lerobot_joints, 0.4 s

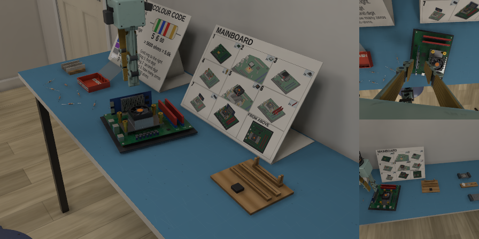R joints 17 38 127 -7 14 2, 600 -185 158, -1 -3 -100, -21 -98 3, 40. Torso joints 232. Camera 75 -1125 632, 52 68 -51, 79 -61 0
{"j1.pos": 17.0, "j2.pos": 38.5, "j3.pos": 127.3, "j4.pos": -7.3, "j5.pos": 14.1, "j6.pos": 2.1, "grip.pos": 23, "t1.pos": 232.1}

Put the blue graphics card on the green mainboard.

{"j1.pos": 20.2, "j2.pos": 33.2, "j3.pos": 127.9, "j4.pos": -3.4, "j5.pos": 19.0, "j6.pos": -4.9, "grip.pos": 23, "t1.pos": 232.1}
